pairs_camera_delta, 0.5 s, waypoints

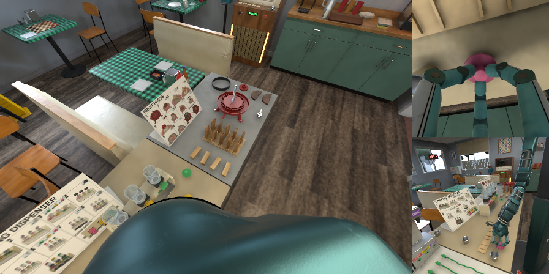R -348 806 525, 0 58 82, 97 -21 15, 17, tips 0 -17 151, 15 9 151, -14 8 151. Base. Head -25 55. Camera 923, 0 -57 -82

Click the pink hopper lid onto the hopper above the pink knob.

position x=-3 y=-46 z=-34 rotation rx=+0.0 ry=+1.4 rz=+2.2 grip=-15 thumb thumb_x=+0 thumb_y=+11 thumb_z=-5 index index_x=-16 index_y=-8 index_z=-8 middle middle_x=+15 middle_y=-8 middle_z=-8 | base forward=+0 left=+0 turn_left=+0.0
